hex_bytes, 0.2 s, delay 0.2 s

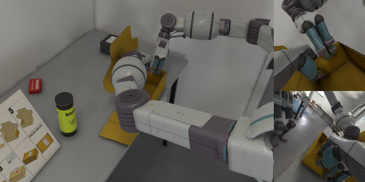R 147 911 1243, -15 98 -9, -30 -13 -94, 3, tips 20 45 154, 30 68 155, 5 67 155. L 77 953 1280, 2 96 27, -39 26 -88, 6, tips 22 -36 154, 29 -62 154, 6 -63 154. Base. Camera 1810, 3 65 76, 100 -4 0

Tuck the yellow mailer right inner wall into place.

800800800800800800F977EE73F83A7FD86F8287FA8548207FB7FF803800800800FFF800800800800800800800800800800800800
